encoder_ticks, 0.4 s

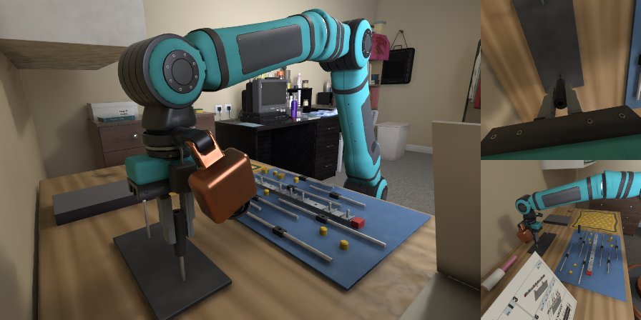R joints 6 26 77 0 77 -82, 906 -86 100, 0 0 -100, -97 24 0, 18. Base. Camera 1112 200 303, -75 -60 -27, -62 79 -3
2114,2343,2921,2047,2923,1116,18,0,0,2048

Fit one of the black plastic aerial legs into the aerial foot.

2113,2346,2932,2048,2910,1116,0,0,0,2048
